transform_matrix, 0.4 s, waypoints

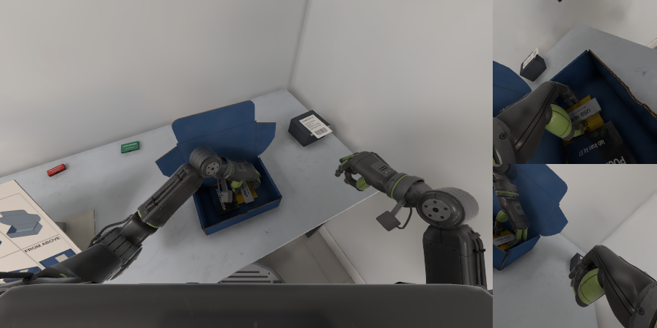R 375 -264 962, 38 19 -91, 81 41 42, 0, tips 21 44 81, 17 48 124, 6 43 74, -10 40 66, -22 39 60. L 403 2 827, 0 0 -100, -39 92 0, 42, tips 15 -18 124, 23 -76 125, 6 -75 125, -10 -40 63, -22 -39 57. Base. Head 0 55. Camera 93 -1 1418, 57 0 -82, 0 -100 0
right matrix: -0.457 0.806 0.376 0.375 0.889 0.415 0.192 -0.264 -0.001 0.423 -0.906 0.962; gripper: 0.000; thumb: 0.021 0.044 0.081; index: 0.017 0.048 0.124; middle: 0.006 0.043 0.074; ring: -0.010 0.040 0.066; little: -0.022 0.039 0.060
left matrix: -0.920 -0.392 0.000 0.403 -0.392 0.920 0.002 0.002 -0.001 0.002 -1.000 0.827; gripper: 0.042; thumb: 0.015 -0.018 0.124; index: 0.023 -0.076 0.125; middle: 0.006 -0.075 0.125; ring: -0.010 -0.040 0.063; little: -0.022 -0.039 0.057
base: 0.000 0.000 0.000
head: 0.000 0.961

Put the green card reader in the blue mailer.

right matrix: -0.457 0.806 0.376 0.375 0.889 0.415 0.191 -0.264 -0.002 0.422 -0.907 0.962; middle: 0.006 0.043 0.075; little: -0.022 0.038 0.060
left matrix: -0.920 -0.392 0.001 0.390 -0.392 0.920 0.002 0.011 -0.002 0.002 -1.000 0.889; middle: 0.006 -0.076 0.125; ring: -0.010 -0.040 0.066; little: -0.022 -0.039 0.059
